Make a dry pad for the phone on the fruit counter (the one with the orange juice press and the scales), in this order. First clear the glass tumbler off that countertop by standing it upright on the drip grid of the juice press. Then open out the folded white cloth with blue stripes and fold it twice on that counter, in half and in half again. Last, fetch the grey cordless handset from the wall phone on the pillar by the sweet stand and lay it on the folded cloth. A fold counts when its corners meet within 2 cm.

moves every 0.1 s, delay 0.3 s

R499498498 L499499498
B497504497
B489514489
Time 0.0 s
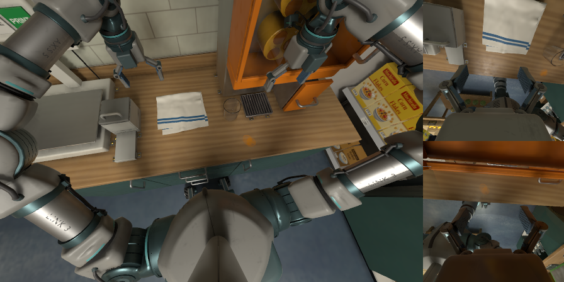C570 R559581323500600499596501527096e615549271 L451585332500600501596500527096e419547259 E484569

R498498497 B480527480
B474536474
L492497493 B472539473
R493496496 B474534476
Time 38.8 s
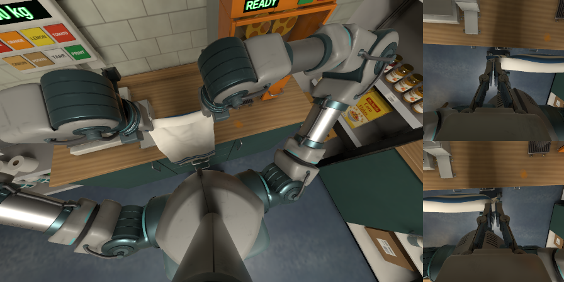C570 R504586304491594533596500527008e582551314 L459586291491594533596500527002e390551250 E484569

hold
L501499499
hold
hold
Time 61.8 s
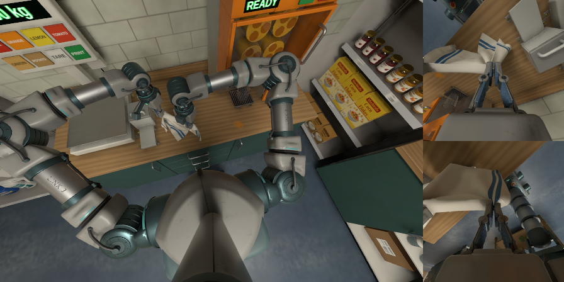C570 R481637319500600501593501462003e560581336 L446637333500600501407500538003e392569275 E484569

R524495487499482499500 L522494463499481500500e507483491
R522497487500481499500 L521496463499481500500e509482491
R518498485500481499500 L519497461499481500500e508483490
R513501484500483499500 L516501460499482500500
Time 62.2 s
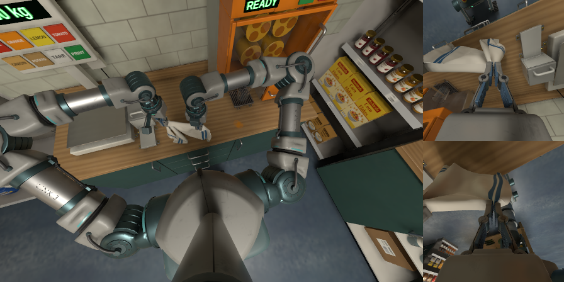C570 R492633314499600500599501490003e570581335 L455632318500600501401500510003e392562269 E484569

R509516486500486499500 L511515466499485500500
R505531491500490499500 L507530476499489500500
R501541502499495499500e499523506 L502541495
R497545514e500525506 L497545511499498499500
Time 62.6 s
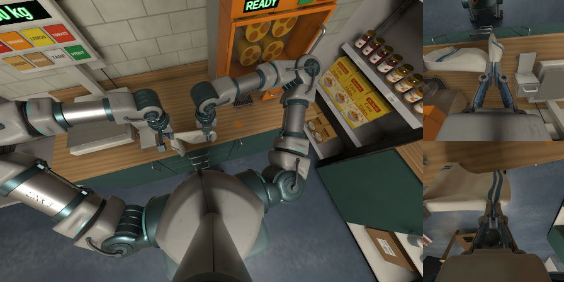C570 R499633308500600501598500518003e575583335 L462632302500600501402500482003e395554264 E484569

R493538529 L491538528
R489529541 L488529540e502520522
R488524546 L486524545501500501500
R488523548 L486523547
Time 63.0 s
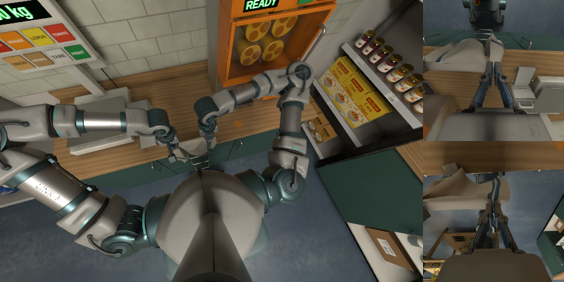C570 R500649309500600500596500528003e575592337 L464648299500600499404500473003e398557271 E484569

R488522549 L486522547
R487520549 L485522548
R487519549 L484520548
R487519550e482511503 L484519548
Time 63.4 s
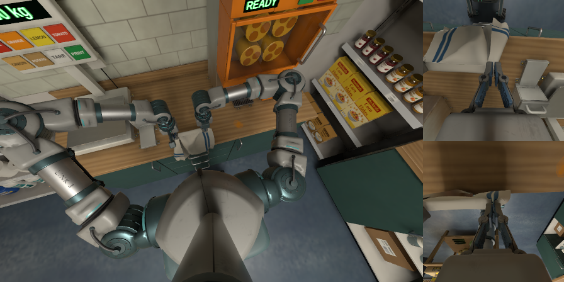C570 R495661328501600499596500528003e574601339 L458660317501600499404500472003e399567280 E484569

R487518550e480509502 L484518549e512525520
R488516548 L485517546
R491512539 L488513538
R495510527 L491511525
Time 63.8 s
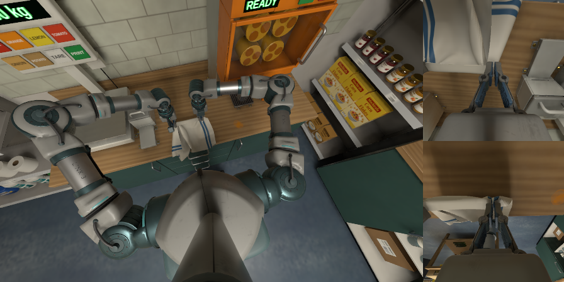C570 R489669349501600498596500528003e568606339 L452668338501600499404500473003e401578288 E484569

R498503514 L495504513
hold
R502499500502501500500 L498499499
hold
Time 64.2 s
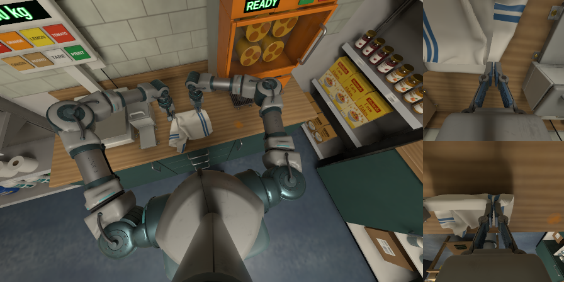C570 R484677365500600498596500528003e560610339 L448676355501600499404501473003e406587294 E484569

hold
R498490494501505500500 L495491498500504501500
R495479486501510500500 L491480496500509501500
R491468477500514499500 L488469493500514500500
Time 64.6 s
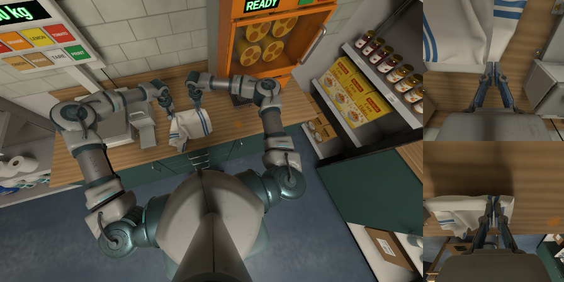C570 R483677366500600499596500528003e559611340 L447676356501600500404501473003e406588295 E484569

R488462470500517499500 L486463492500517500500
R486460469500519500500 L484460493500518500500
R486461469500519500500 L485461493499519500500
R485464471500519499500 L487465494499519500500
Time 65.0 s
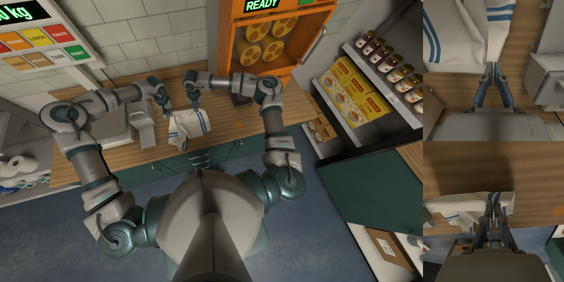C570 R481669360500600500599500516003e559607339 L445669355500600500401500485003e403584291 E484569

R483469472499519499500 L488470496500519501500
R482476476499519500500 L489477498500519501500
R481481479500519500500e480485495 L490481499500518500500
R479487481500519500500 L491486500500518500500e499499498
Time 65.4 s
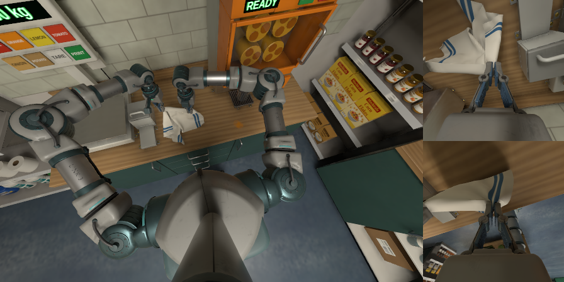C570 R475653348500600501599500488003e555598339 L438652352501600500401501513003e397578285 E484569

R478490482499519500500 L492489501500519500500
R478490483499518501500 L493491502500519500500
R478491483500518501500 L493492502500518500500
R478491483500518500500 L493491502500518500500
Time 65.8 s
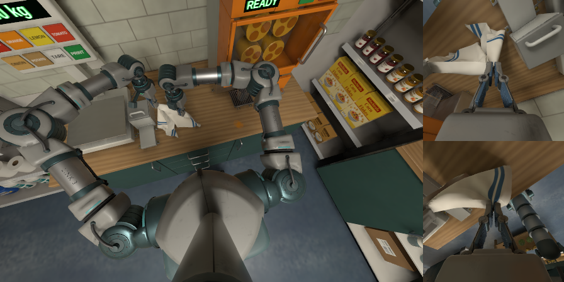C570 R467645338501600501591499459003e547590337 L434644352500600500408500540003e395576282 E484569

R478491483500519500500 L493491502500519500500
R479491483500519501500 L493491501500519501500
R479492483500518501500 L494492501500518501500
R479492484500518500500 L495492502500518500500
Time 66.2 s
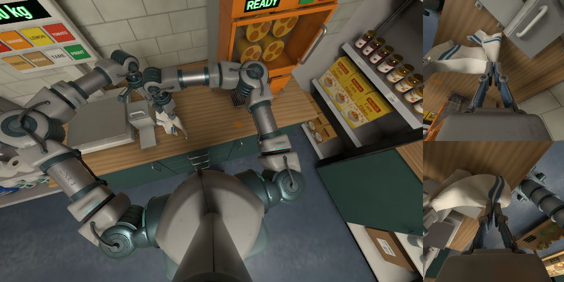C570 R456641331501600500577499436003e536588334 L430640353501600500423500564003e394577281 E484569

R483495486500518500500 L497495504500517500500
R500511495501513501500 L509510508500513500500
R519528505500507501500 L524527513500508500500e517512520
R532536513500503501500 L534537516
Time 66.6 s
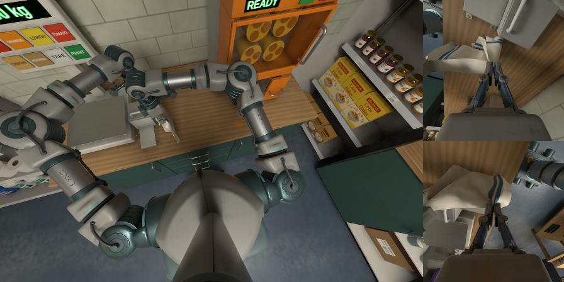C570 R446638324501600500555499417003e526585330 L427637355500600500444500583003e393578281 E484569

R536537516 L537537517
R537537516 L537537516
R536537515 L536536515
R535537515 L535536515
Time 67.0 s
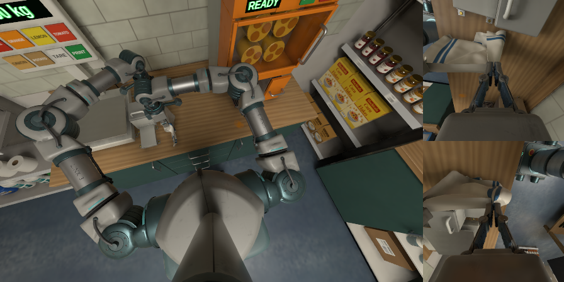C570 R452649326501600500543500410003e533589333 L435648360500600499456501590003e400583289 E484569

R535536515 L534537515
R535536515 L535537516
R536535515 L535536516
R534532514 L533532514
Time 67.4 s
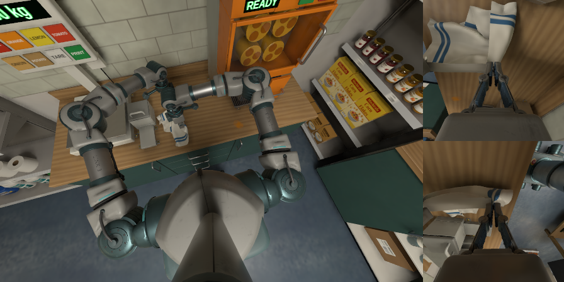C570 R466666333500600500544500410003e545598338 L449665367500600499456501590003e411593299 E484569

R529528512 L529528512
R522522510 L522521510
R516515507e510505500 L515515507
R508507503e505502500 L508507502e517510502
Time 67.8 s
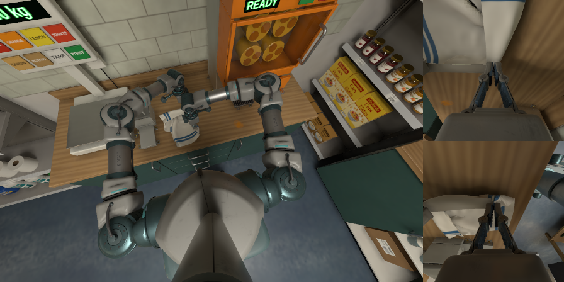C570 R481682340500600500544500410003e559606340 L464681374500600499456501590003e427605306 E484569

hold
hold
hold
hold
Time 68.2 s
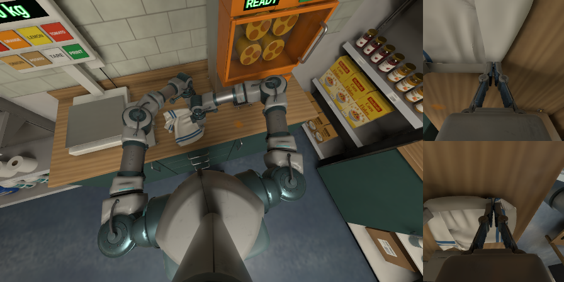C570 R488689343500600500544500410003e564608339 L471688377500600499456501590003e437612307 E484569

L499498499
R499498499
R498498499
hold
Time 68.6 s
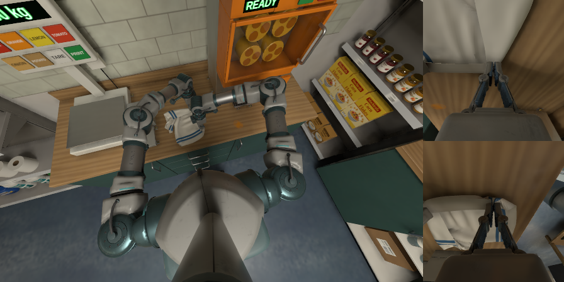C570 R488689343500600500544500410003e564609339 L471688378500600500456500590003e437612308 E484569

hold
hold
R500499498500500500540 L499499498500501500540
R500497498500500500540 L500497498500501500540
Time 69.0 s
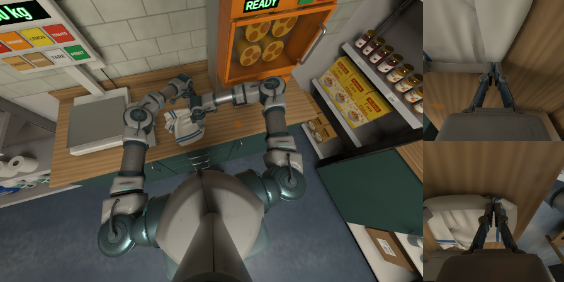C570 R487689344500600500544500410003e564609340 L471688378500600500456500590003e437612308 E484569

R501488499500500500539 L501488499501500500539
R503477500500499500524 L501476498501500500527
R505468499500496500500 L496467492500505500500
R506465497500491500497 L489465485500510500497
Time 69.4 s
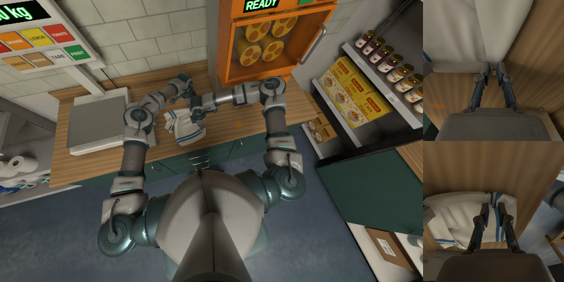C570 R488689343500600500544500410028e564609339 L472688378500600500457500590025e437612308 E484569

R505471496500487500500 L481471478500513500500
R503480494500485499500 L475480472499516500500
R503485494500484499500 L472484470499518499500
R503485494500483500496 L472485471499518499495
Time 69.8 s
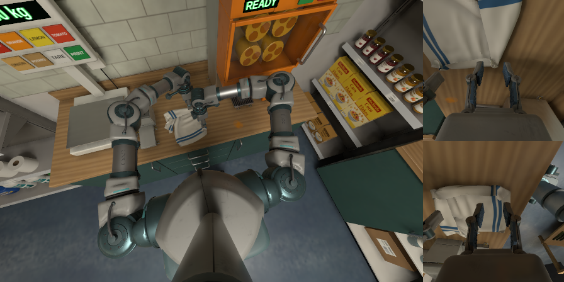C570 R490676343499600500552501415040e568603339 L469675374500600501466499594040e430603306 E484569

R504486494500484500500 L474486471499518500500
R504487494500484500500 L477487471499518500500
R504490495500484499500e502494499 L482490472499518500500
R504493495500483499497 L486493474499518500497
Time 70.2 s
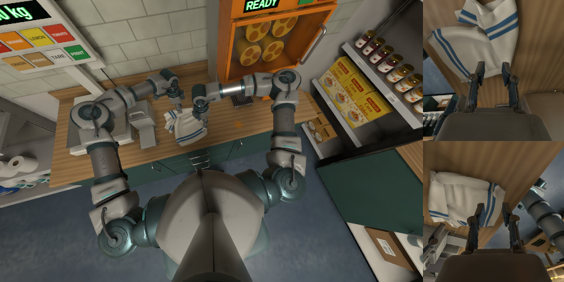C570 R492669341499600500571500430036e571599338 L458668362500600501491499600035e413594300 E484569

R504497496500483500500 L492497475499517500500
R505500497500484500500 L498500476499517500500e490497492
R505502497500484500500 L502502477499518500500
R505502497500484500500 L503502478499518500500
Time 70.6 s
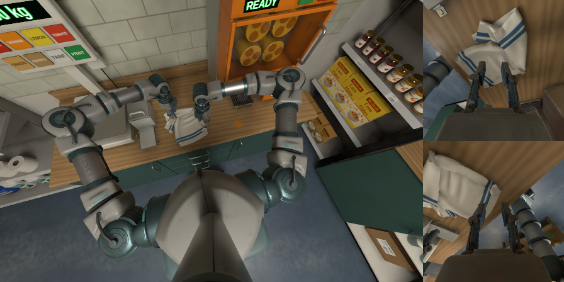C570 R494666340500600500587500450033e573597338 L451665351500600501518499598032e400591292 E484569

R505503497500484500500 L504502478499518500500
R504503498500484500497 L504503477500517500497
R504503498501484500500 L504503477500517500500
R505503497501484500496 L504503478499518500500
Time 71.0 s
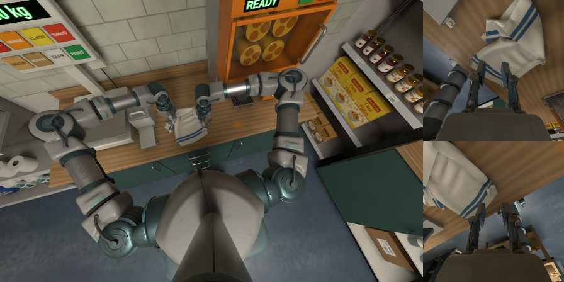C570 R496667339500600500596500473033e575598338 L451666342500600501544499590032e395589288 E484569

R505503497500484500500e502499499 L504503478499518500500
R504503497500484500500e501500500 L504503478500517500500e495501496
R504502497500483500500 L504502478500517500500e496499497
R504502497500483500500 L504502478500517500500e496500497
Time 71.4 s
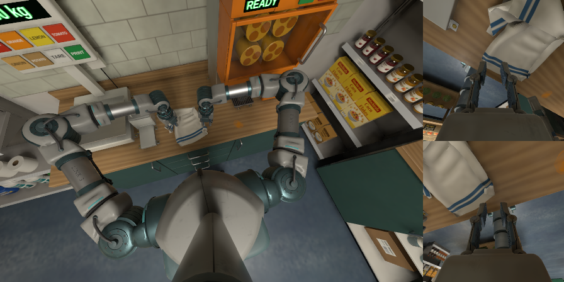C570 R498669338500600500600500498028e577599337 L453668332500600500566500575029e392589286 E484569

R505504497500484500500 L504504477499517500497e496503497
R504502498500485500497 L504502480500517500500
R503501498500488500500 L503502484500513500500
R503501498500492500500 L502501488499509500500
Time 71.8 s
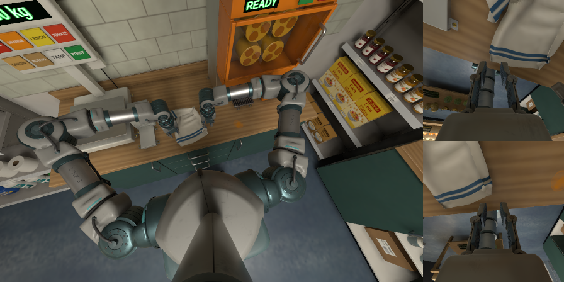C570 R500671338500600500597500523028e578600337 L454670323500600500583500555029e389590284 E484569

R502500498500496500500 L501500493
L501499497500501500500
hold
hold
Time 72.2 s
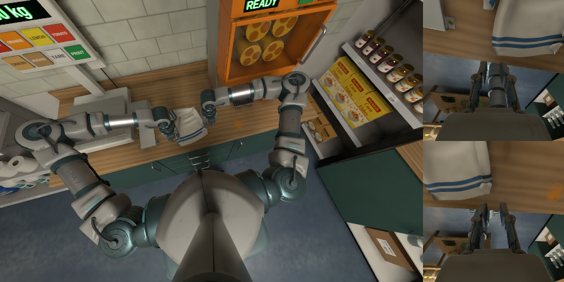C570 R501672337500600500592500538025e580601337 L456671317500600500592500539026e388590283 E484569

hold
hold
L499499499
R501499499
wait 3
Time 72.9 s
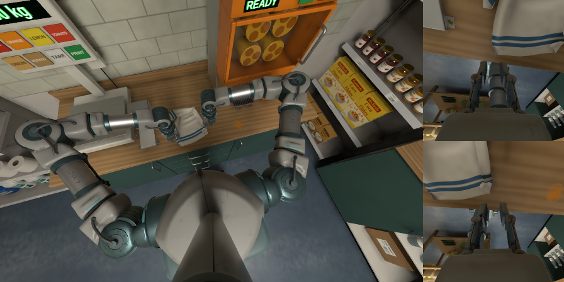C570 R501672337500600500592500539025e580601337 L455671317500600500592500539026e388590282 E484569

R493506498501498500496 L505506500500502500495
R484514497501496500486 L511514502500504500485
R476522497500495499500 L516522503500505500500
R471527497500494500496 L519528504500506500494
R472527497500494500500 L518529503500506500500
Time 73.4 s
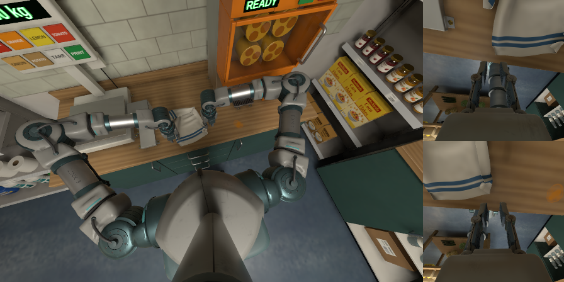C570 R500673337500600500592500540023e579601338 L456672317500600500592500538026e388591283 E484569

R478525496500495500500 L515526501501505499500e516515514
R488521497501497501500 L509521500501503499500e511512509
R496516498 L503516499
R500513499 L501513498
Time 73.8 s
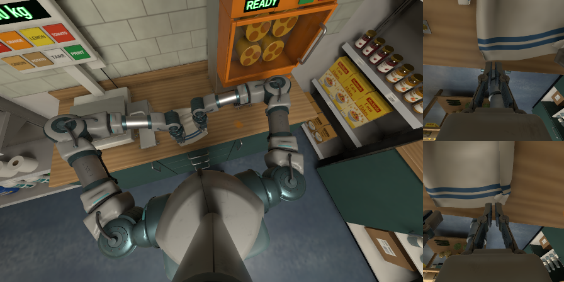C570 R489685336501600500588500547006e566608340 L464684319499600499595501530006e396598291 E484569

R501511500500500500514 L500511499500500500507
R503507501 L498506499
R506501502500500501528e504497500 L497501498501500500513
R508499503e507496500 L496500498
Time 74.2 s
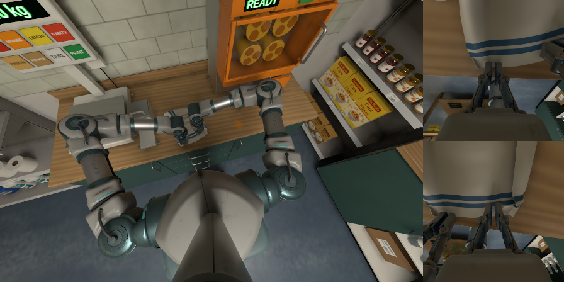C570 R485692335500600500587500550006e562613340 L466692319500600500596500528006e399602293 E484569

R509500504501500500519e507501499 L496500498500500500509
R508500504e506503499 L496500498
R507501503500500500521e506502499 L496501498500500500508
R507501503e504500500 L496500497
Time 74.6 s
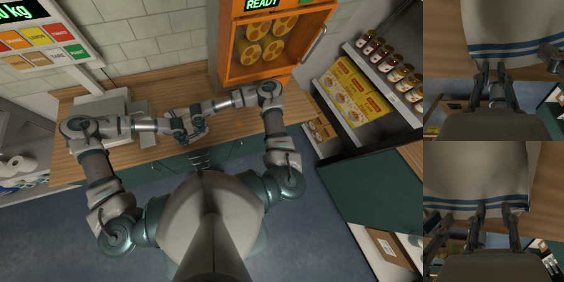C570 R487694337500600500587500550034e563613340 L465694319500600501596500528019e398603293 E484569

R507501504500500500522e504500500 L496500497500500500508
R508502503 L495501497
R508502503500500500522 L496501498500500500509
R508504503 L496501497
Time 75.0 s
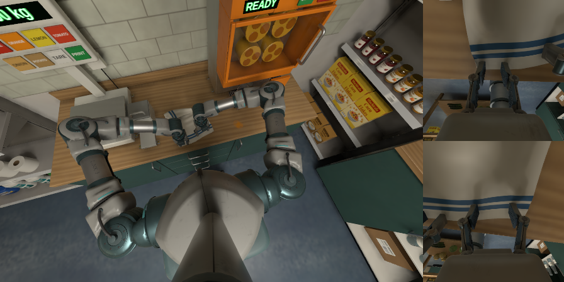C570 R490696339500600500587500550063e566614340 L463695319500600501596499528033e397604292 E484569

R507504503 L496500497
L497500498
R501498500 L499499499
R500491499 L499492499
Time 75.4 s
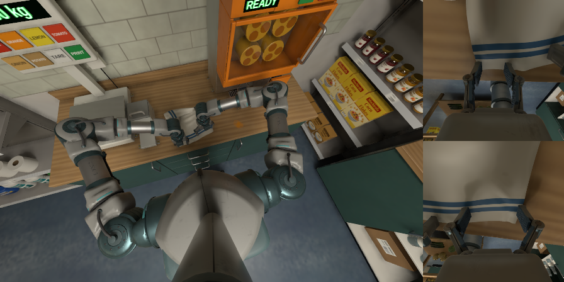C570 R494697340500600500587500550092e569614339 L461695318501600501596499528048e395603291 E484569

R501482499500500500490 L499483499500500501492
R504472499500501500482 L499473499500497501494
R508466498500502500460 L498468498500494500484
R513464498500502500464 L496469497500491500500
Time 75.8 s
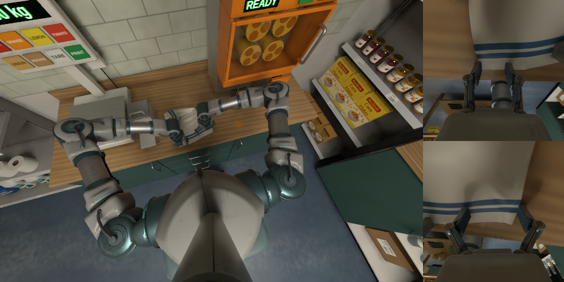C570 R495697341500600500587500550092e570614339 L461694318501600500596499528049e394603290 E484569

R515467498500503500464 L495473497500489500484
R513474499 L496480498499490500500
R509483499500502499500 L498486499499493500500
R505491500 L498493499
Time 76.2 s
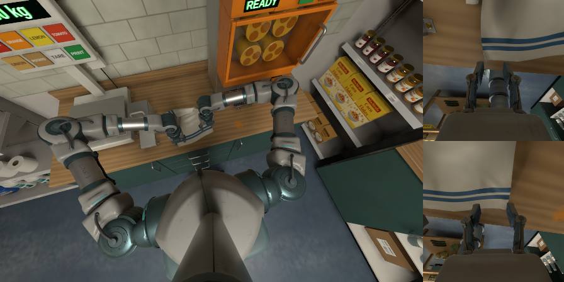C570 R498684341500600500588500548044e576607338 L460682318500600501593500536034e392596287 E484569

L499497499
hold
hold
R501508497500499500500 L500508499500502500500
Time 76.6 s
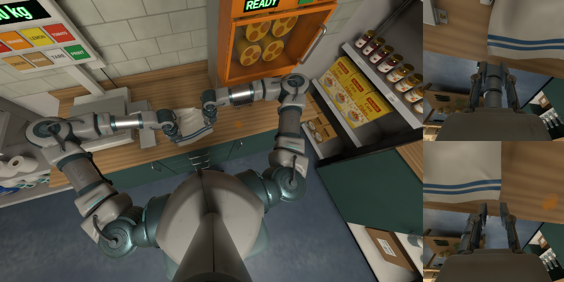C570 R502676341500600501589500545027e580603337 L458675317500600500589500545027e390593285 E484569

R501519495500498500500 L500519498500505500500e503509505
R502529494500498500500 L499529497500507500500
R502532495500498500500 L499532498501508500500
R501527496e497514501 L499527498501506500500
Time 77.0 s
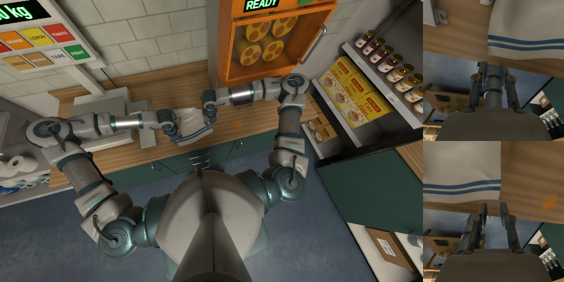C570 R502677341500600501589499545027e580603337 L458677318500600500590500544027e390594286 E484569

R501519497e495508501 L500519498
R500513498 L500513498500501500500
R501510498 L500510498
R500505499 L500505499
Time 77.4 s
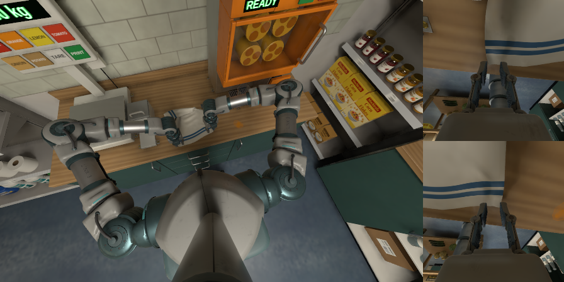C570 R503690339501600500588500548027e579610337 L458690317500600500594500535027e391601288 E484569

hold
hold
R499502499500499500493 L500502500500500500493
R498502499500499500490 L501502500500500500490
